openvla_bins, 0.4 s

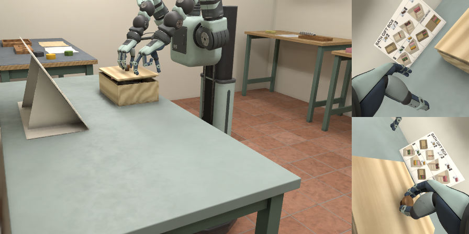R -211 -222 1455, -2 94 34, -64 25 -73, 22, tips 13 22 104, 20 55 105, 5 58 106, -8 36 46. L -104 -172 1231, -2 94 34, 88 -14 44, 76, tips 12 5 104, 20 -84 105, 5 -83 105, -8 -34 56. Base. Camera 423, 2 -94 -34

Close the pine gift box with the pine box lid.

128 128 129 128 126 127 23 128 128 128 128 128 128 128 128 128 128 128 128 128 128 128 128 128 128 242 128 128 128 128 128 128 128 128 128 128 128 128 128 128 128
